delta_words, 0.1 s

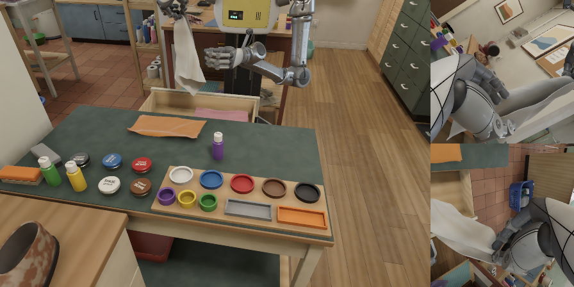R -114 234 974, 22 64 74, -90 42 -10, 0, tips 18 44 133, 24 60 135, 7 60 135, -11 55 131. L -27 386 1017, -99 -14 -5, -6 0 100, 33, tips 15 -26 134, 24 -76 135, 6 -76 135, -11 -76 132. Base. Camera 1376, 0 63 78, 100 0 0

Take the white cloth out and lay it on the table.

R right 0 close 1t500508498i499494498m500497499r500500500 L left 14 up 3 tipaway 0 close 1t500500500i500501500m500500500r500500500 B500500500
